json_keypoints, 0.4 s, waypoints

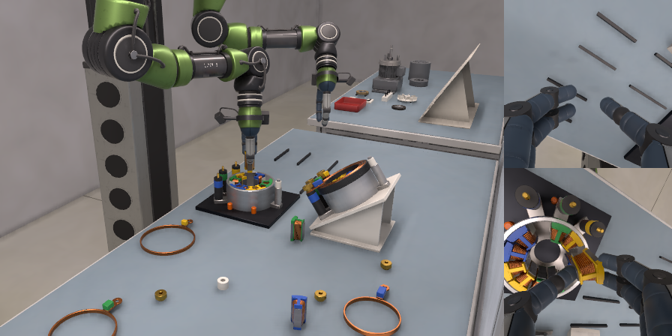R 203 -16 923, -9 33 -94, -25 91 34, 22, tips 0 -20 145, 12 19 146, -12 19 146. L 362 258 951, 0 0 -100, 22 -98 0, 26, tips 0 22 146, 12 -21 147, -12 -21 147. Base. Camera 488 -1136 1365, -22 90 -38, 97 24 0
{"right": {"points": [213.6, -55.8, 1035.6, 208.5, -35.4, 915.6, 197.8, 2.6, 929.8], "thumb": [0.0, -19.7, 144.6], "index": [11.5, 19.3, 145.9], "middle": [-11.5, 19.3, 146.2]}, "left": {"points": [362.1, 258.9, 1071.3, 367.0, 236.2, 951.4, 357.1, 280.8, 951.3], "thumb": [0.0, 22.1, 145.5], "index": [11.5, -20.8, 146.7], "middle": [-11.5, -20.6, 146.6]}, "base": [0.0, 0.0, 0.000]}

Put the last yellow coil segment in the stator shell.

{"right": {"points": [214.9, -50.9, 1028.7, 207.2, -27.9, 910.4, 200.6, -3.1, 918.8], "thumb": [0.0, 0.2, 136.7], "index": [11.5, 4.4, 140.4], "middle": [-11.5, 3.5, 140.5]}, "left": {"points": [362.2, 258.8, 1071.3, 367.0, 236.2, 951.4, 357.1, 280.8, 951.3], "index": [11.5, -20.9, 147.1], "middle": [-11.5, -20.7, 147.2]}, "base": [0.3, 0.1, 0.000]}
